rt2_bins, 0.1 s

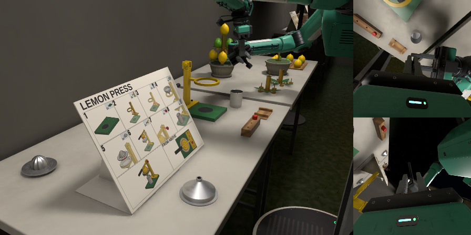R 431 -116 230, -45 89 0, -74 -38 55, 24. L 445 -100 257, -11 -7 -99, 44 -90 1, 5. Base. Camera 158 1221 500, 38 -84 -39, -91 -41 0

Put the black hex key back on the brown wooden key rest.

0 128 128 128 127 127 128 255 128 128 128 128 128 128 255 128 128 128
